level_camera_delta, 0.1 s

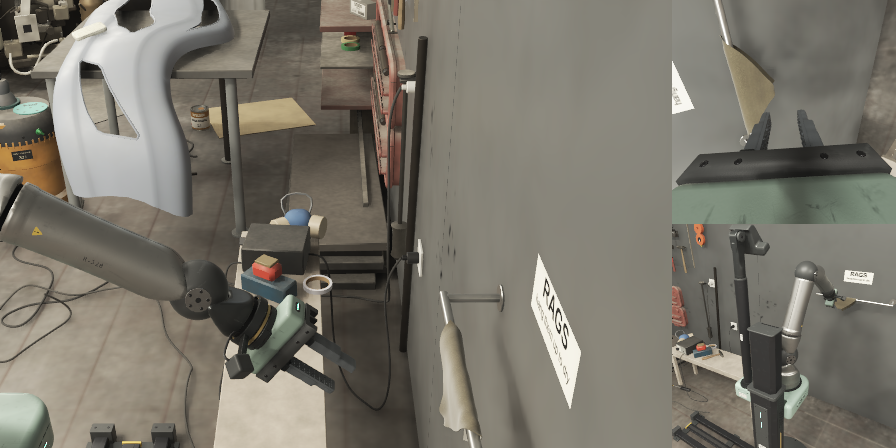R -1 702 834, 79 61 0, -61 79 0, 36. Base. Camera 1376, 0 49 87, 100 0 0

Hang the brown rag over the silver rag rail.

done
